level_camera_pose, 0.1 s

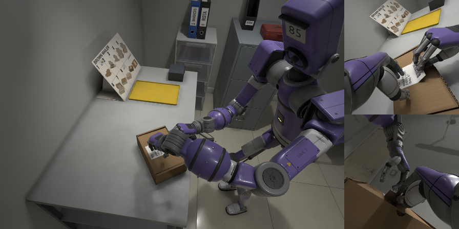R 19 702 514, -77 50 -39, -45 -87 -22, 0, tips 15 41 123, 23 51 125, 5 52 125, -11 43 56. L -18 683 454, 0 100 2, 59 1 -81, 40, tips 15 -19 124, 21 -74 125, 4 -74 125, -12 -75 121. Base. Camera 805, 3 71 70, 100 -4 0
R505675378423550461455413478000t500500500i500500500m500500500r500500500 L496671364500600502559501419040t500500500i500500500m500500500r500500500 B500500500

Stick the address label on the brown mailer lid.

Rt500513495i498492497m500493496 L494674368500600501559501419040
